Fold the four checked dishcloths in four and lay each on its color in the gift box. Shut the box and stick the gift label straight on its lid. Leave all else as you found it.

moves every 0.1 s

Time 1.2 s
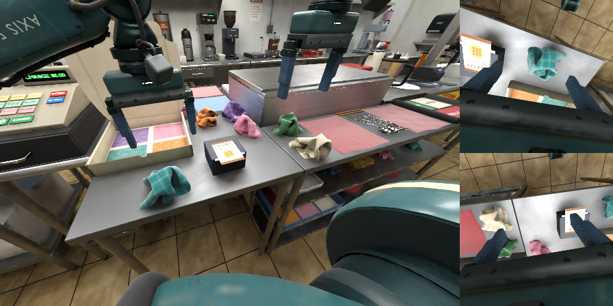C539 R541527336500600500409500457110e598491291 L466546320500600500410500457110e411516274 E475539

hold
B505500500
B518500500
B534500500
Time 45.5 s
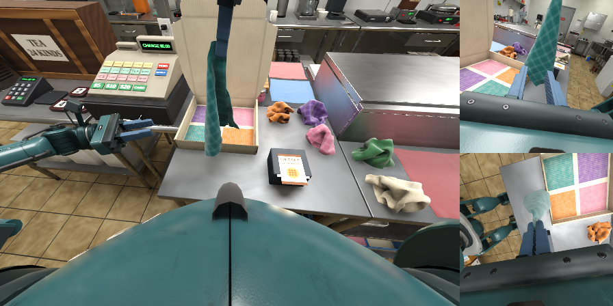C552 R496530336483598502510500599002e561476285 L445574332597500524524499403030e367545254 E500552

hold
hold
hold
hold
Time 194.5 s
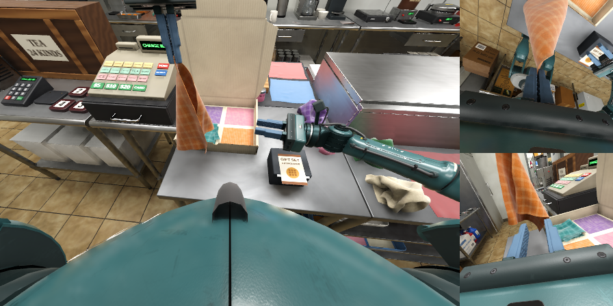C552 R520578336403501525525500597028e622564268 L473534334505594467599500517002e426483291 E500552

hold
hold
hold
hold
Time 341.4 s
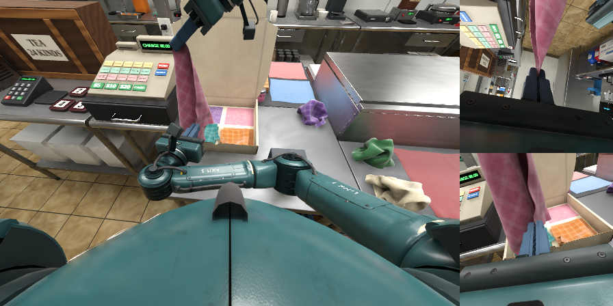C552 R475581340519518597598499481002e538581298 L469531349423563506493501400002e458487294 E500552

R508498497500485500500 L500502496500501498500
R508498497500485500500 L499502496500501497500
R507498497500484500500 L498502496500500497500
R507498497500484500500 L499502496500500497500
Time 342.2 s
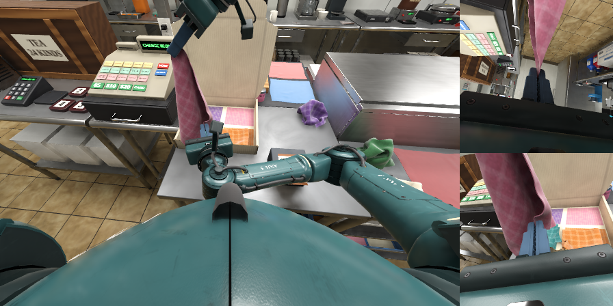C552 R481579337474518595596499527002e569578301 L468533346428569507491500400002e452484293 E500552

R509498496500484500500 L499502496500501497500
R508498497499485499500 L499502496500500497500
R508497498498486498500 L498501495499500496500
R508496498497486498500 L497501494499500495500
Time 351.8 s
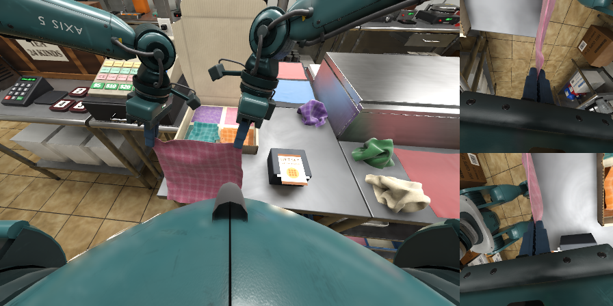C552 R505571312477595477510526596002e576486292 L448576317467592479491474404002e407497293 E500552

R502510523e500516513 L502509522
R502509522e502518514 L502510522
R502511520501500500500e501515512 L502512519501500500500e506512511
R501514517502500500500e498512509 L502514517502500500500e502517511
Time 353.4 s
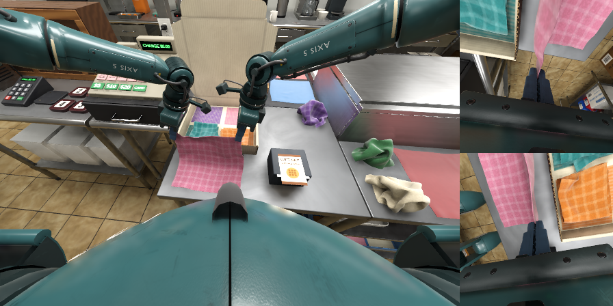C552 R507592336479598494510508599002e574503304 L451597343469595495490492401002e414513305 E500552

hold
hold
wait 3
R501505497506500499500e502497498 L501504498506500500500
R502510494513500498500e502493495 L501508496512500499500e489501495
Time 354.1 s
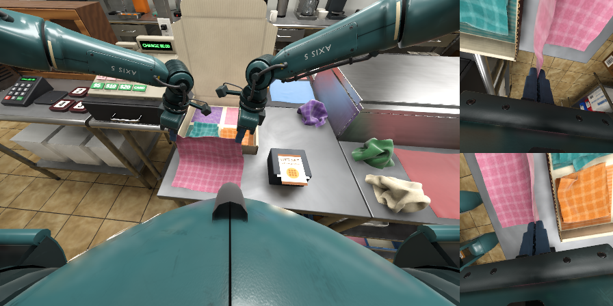C552 R507594335480598500510502599002e575503304 L452598342468595501490498400002e413512305 E500552

R503511492515500498500e500490494 L501509495515500498500e484506495
R502510492514500499500e497489495 L501509495515500498500e487505495
R501510490511500499500e497493497 L501509493511500499500
R501509487508500500500e498498499 L501508490508500499500
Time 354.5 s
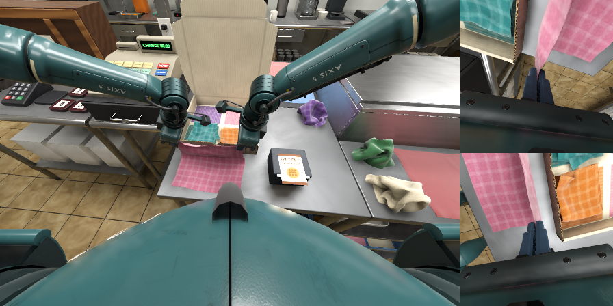C552 R508598331482597518510483598002e574499302 L452601339471594519491517402002e408513303 E500552

R500509486506500500500e499501501 L500508488506500499500e491507498
R499509487505500499500e500505503 L499508487505500499500e489513498
R499510487505500499500e501509505 L499509487505500499500e491511498
R501510487506500499500e504512506 L500508488506500500500
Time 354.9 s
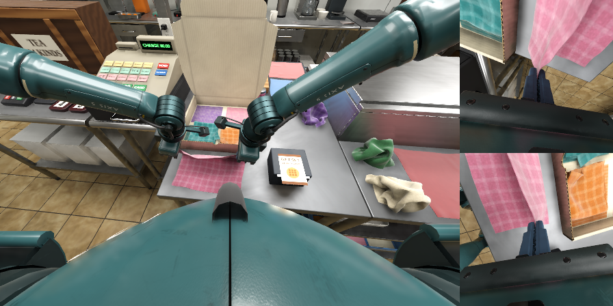C552 R508602325483595526510475596002e574501303 L452605333472592527491525404002e404517302 E500552

R501509486506500500500e505515506 L500508488506500500500
R500509487506500500500e505518507 L500508488506500500500
R499509488506500499500e500517507 L499508488506500499500
R499510489506500499500e495513507 L499509488505500499500e494513500
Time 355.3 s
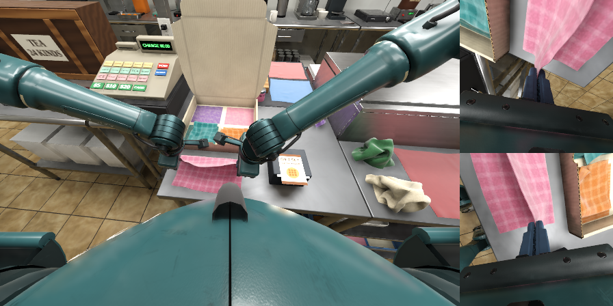C552 R507606319483592535510467594002e575508306 L451608328473590535491534406002e403519302 E500552

R499510488505500499500 L498509489505500500500e492519500
R498510487505500499500 L498509490505500500500e494517500
R499510487505500499500 L499509490505500499500e499510501
R499510487505500500500 L499509489505500499500e502507502
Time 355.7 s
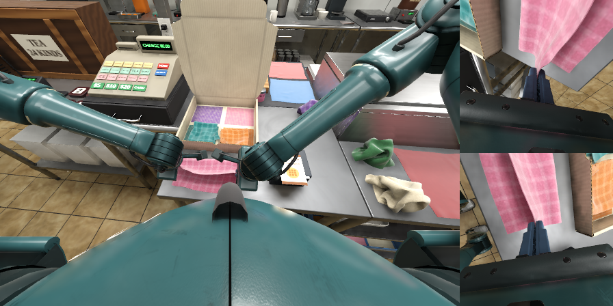C552 R507611314484590542509459591002e571513309 L451612324474587541492541409002e401526302 E500552

R499509488505500500500 L500508488505500500500e502509503
R499509488505500500500 L500508488505500500500
R499509489504500499500 L499509489504500500500
R499510490503500499500 L499509491503500500500
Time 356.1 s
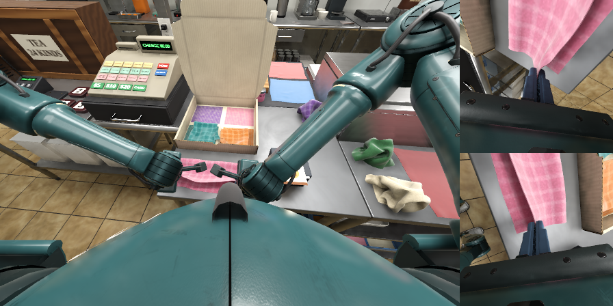C552 R506614309485587547509454588002e567519311 L451616319474584547492546412002e402530303 E500552

R499510490503500500500 L499509491503500500500
R499510490503500500500 L499509491
R499510490 L499509491502500499500
R499509491502500500500 L499508492502500499500
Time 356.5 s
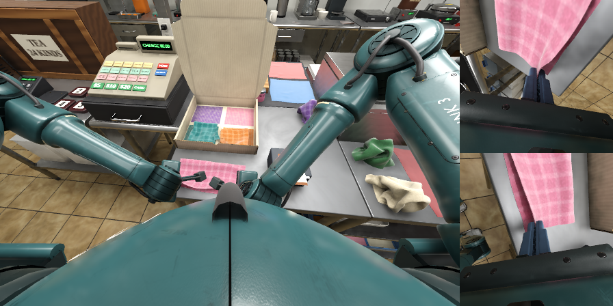C552 R506619305485585550509451587002e562526313 L450620315474583550492549413002e403534304 E500552

R499505494 L499505495
L500502498
hold
L500500500501500500500
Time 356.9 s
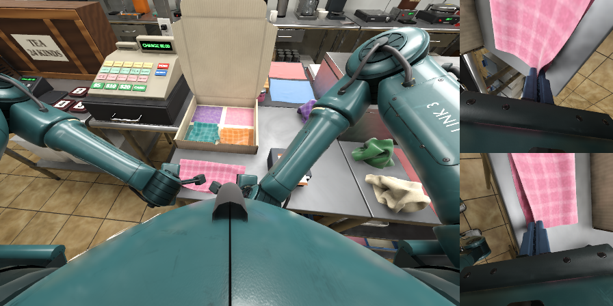C552 R506620304485585551509450586002e561528313 L450621314474583550492550414002e403536304 E500552

hold
hold
R501500497
R502500495500500500514 L500500500500500500515
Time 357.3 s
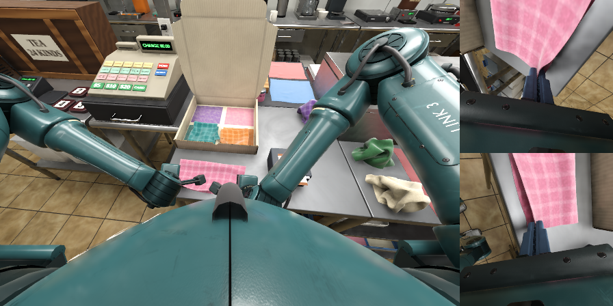C552 R506620303485585551509450586002e561528313 L450621314474582551492551414003e403536304 E500552

R502500496500500500512 L500500500500500500512
hold
hold
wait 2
R505498499e500494499 L494498501e490501495
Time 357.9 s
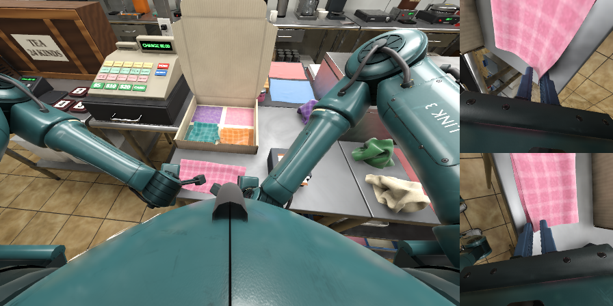C552 R506620302485585551509450586014e561529313 L450621314474582551492551414014e403536304 E500552

R509495499e504492498 L489496502e479505488
R511494499 L486495501e475506483
R511494499 L486495501e475505482
R512494499 L486495502e481501484
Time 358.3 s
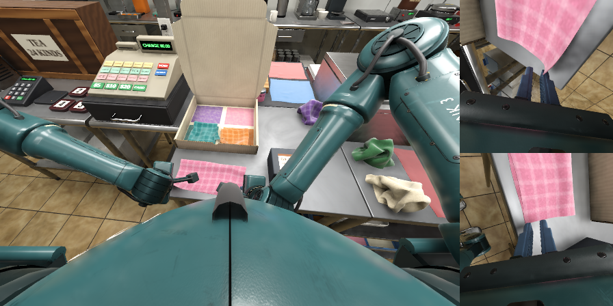C552 R511617302485585551509450586014e564525313 L445619315475582551492550414014e394538298 E500552

R511495499 L487495502
R507497500 L493496501
hold
R500500500
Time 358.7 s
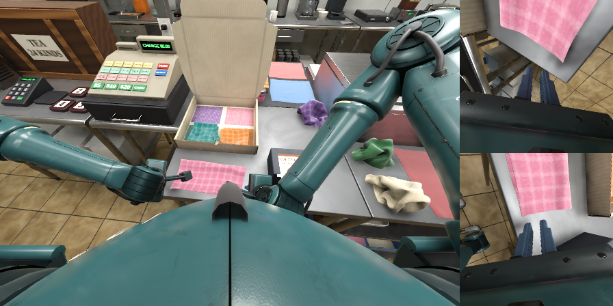C552 R514616301485585551509450586014e567523312 L441617315474582551492551414014e390537294 E500552

hold
R500500500500499499521 L500499501499500499508
R499499502499494498500e508500498 L501495504498502494500e483498483
R498498504498489496500e517498497 L501490507496503488500e470499468
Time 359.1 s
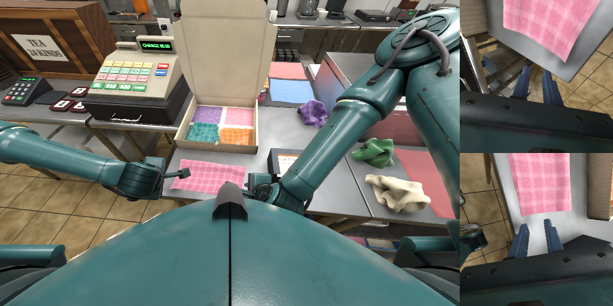C552 R513616302484585549503450587031e569523312 L442616316480585549493549413022e387536292 E500552

R498497504497487495500e519497496 L502487508496504485500e467499459
R498497503498486495500e518496497 L502486508496505485500e471499460
R498497504498486496500e517496496 L501486508496505485500e476497461
R499497504498487496500e514498495 L501485508495504484500
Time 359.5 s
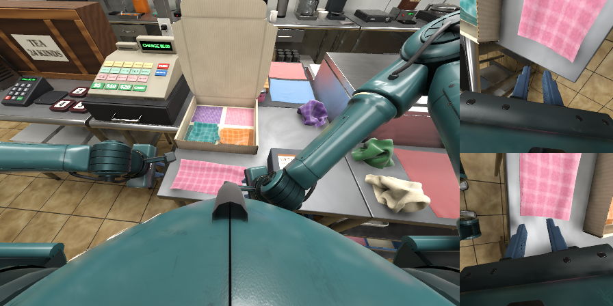C552 R513615303481588543484454587035e576522310 L442611319501590544497544410022e374536275 E500552

R499497504497487495500e513498495 L502485508495504484500
R498497504497486495500e511498495 L502484508496504485500
R498498504497486496500e512497496 L502485508496504485500
R498498504498487496500e509498497 L502485508496504485500
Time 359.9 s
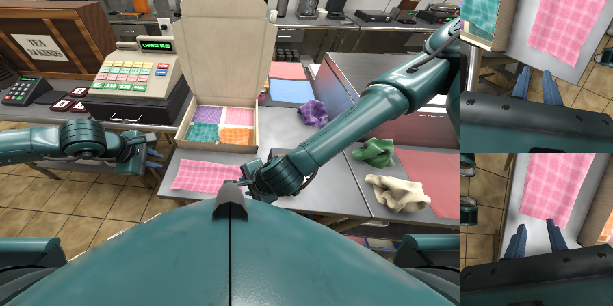C552 R512613305479591534461460583035e581521308 L443603323527589536502537407022e369534263 E500552

R499498504498487495500e505494498 L502484507495504485500
R499498503498486495500e504493498 L501484507495504485500
R498497503498486495500e503494498 L500483507496505484500
R498497503497487495521 L501483507496505484506
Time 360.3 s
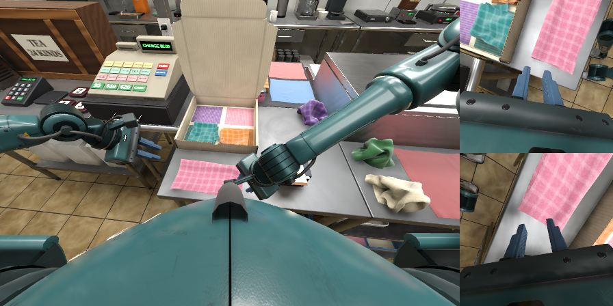C552 R511612307479594527442466574035e583519307 L443596326549582528504530405022e367534257 E500552

R499500504497487496500 L503484508495504484500
R499503504498488496500e499499500 L505485508495504484500
R499504504498488496500e501506501 L506485508495505484500
R499504504498488496500e499503501 L506485508495505484500
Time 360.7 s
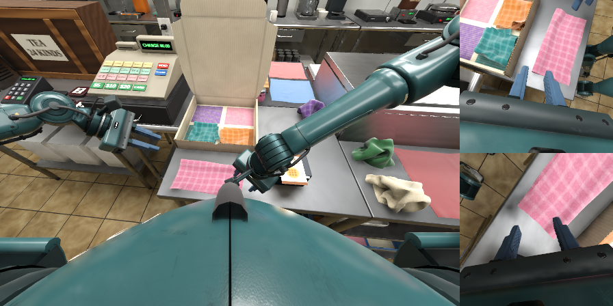C552 R511613308481596520427473563056e582517307 L445589330569570518504522402028e367535257 E500552

R499504504498488496500 L506484508495505484500
R499504504498488496500 L506484507495505483500
R498503503498488496500 L506484507495504483500
R499503503498488496500e496503502 L505484507495504484500
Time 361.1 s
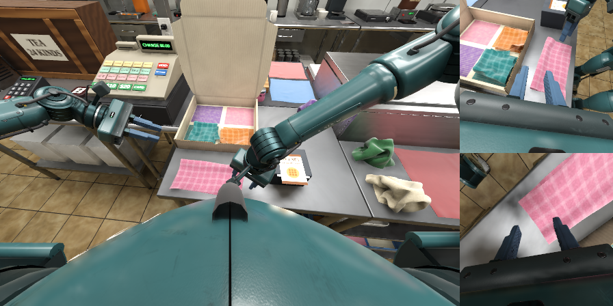C552 R510614310484598514415479549056e579516308 L448582333585552508502514401028e369536262 E500552

R500503504498488496500e500509502 L505483508495504484500
R500504505497488496500e499508503 L505483509495504483500
R500504504497488496500 L505484508496505483500
R499504503498488496500 L504484508496505484500
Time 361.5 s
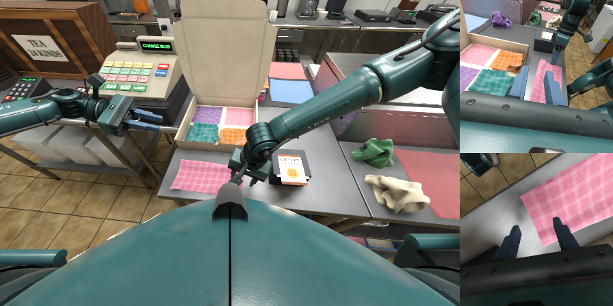C552 R510617312488599507407486533056e579519309 L450575337595530499497507400028e371539268 E500552

R500505503498489496500 L503483508495504484500
R500504504498489496500 L503482509495504484500
R499504504498488496500 L503484509495504484500
R499503503498489496500 L503485508496504484500
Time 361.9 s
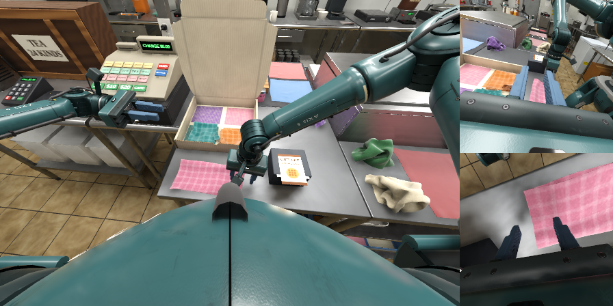C552 R510618313493600502402493517056e575520310 L451568341599506492491501400028e375542275 E500552

R500502502499493497500 L501491505497503490500
hold
hold
hold
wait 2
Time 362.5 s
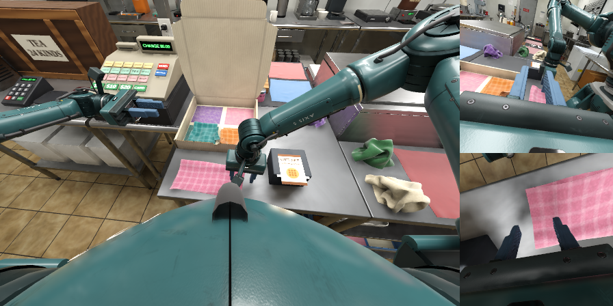C552 R510619314495600501401495513056e574521310 L451566341599500490490499401028e376544278 E500552

R500503500
R500506500
R499508500
R499508500
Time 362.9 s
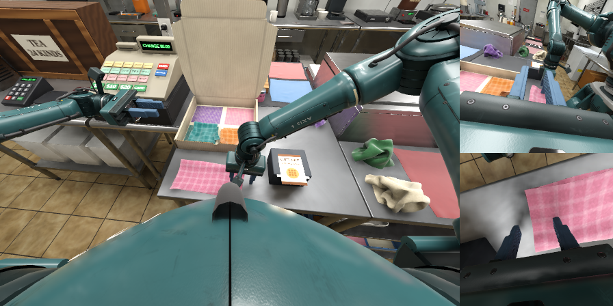C552 R510621314495600501401495513056e573522311 L451566341599500490490499401028e376544278 E500552

R500508500
R500508499
R500505499
R500502500
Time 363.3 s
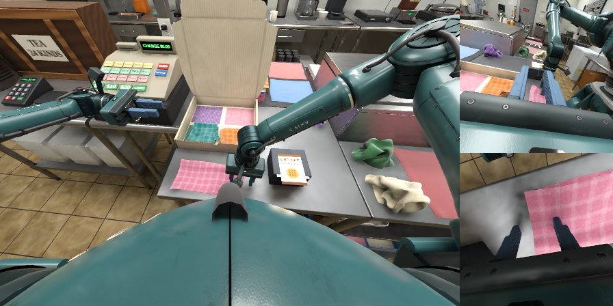C552 R510624314495600501401495513056e573524311 L451566341599500490490499401028e376544278 E500552

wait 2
R499502500500500501495
R497502500500500502490
R496502501500500503500
R495502501501500503495
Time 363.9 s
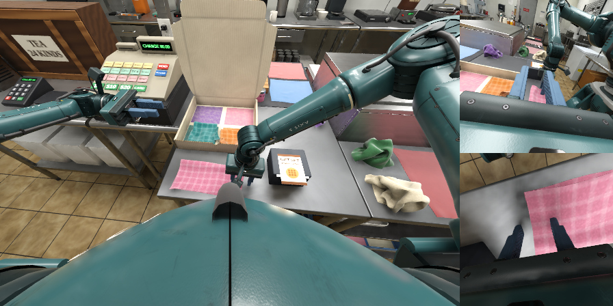C552 R509624314494600501401494513047e573524311 L451566341599500490490499401028e376544278 E500552

R494502501501500503500 L500500501
R494502501500500504494
R492502501
R493502501501500504493
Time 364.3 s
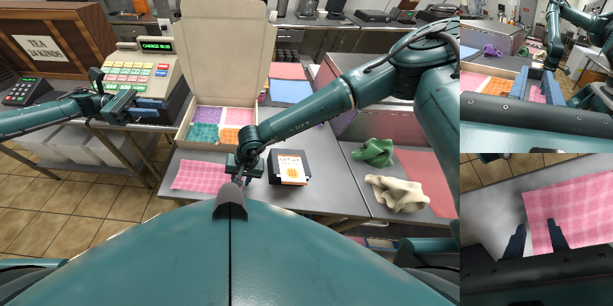C552 R508624314492600501401492513037e573525311 L451566342599500490490499401028e376544278 E500552

R494502501
R493502501500500503494
R495502501
R496502501500500501494
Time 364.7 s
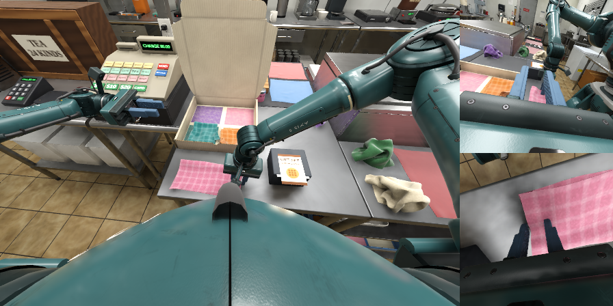C552 R507624314490600502401490513027e573525311 L452566342599500490490499401028e376544278 E500552

R494502501
R495502501501500501494
R495502501
R496501501500500501495
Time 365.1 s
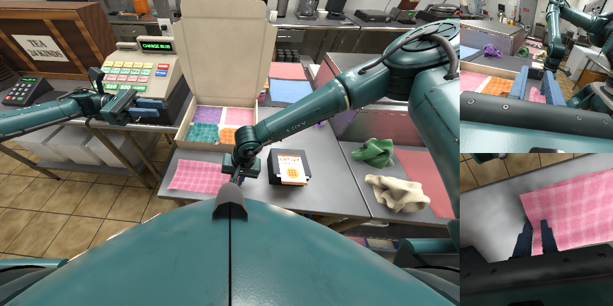C552 R505624314490600502401490513016e572525312 L451566342599500490490499401028e376544278 E500552

R495501501
R497501501500500500496
R498501500
R498501500500500500495
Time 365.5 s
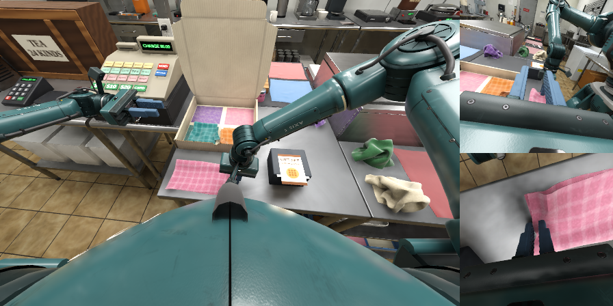C552 R504623314489599502401489513010e571526312 L452566342599500490490499401028e376544278 E500552

R497501500500500500495
R498503500
hold
hold
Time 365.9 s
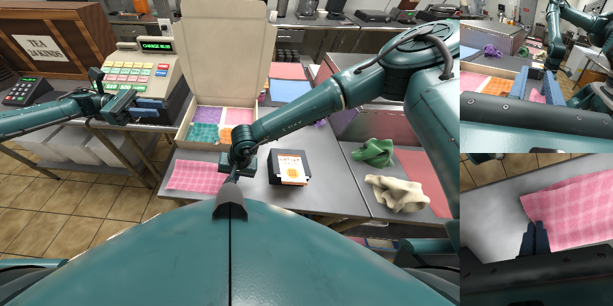C552 R503623314489599502401489513002e570526312 L451566342599500490490499401028e376544278 E500552

L500500500
hold
R501502500499500499520
R502501500
R503501500500500499500
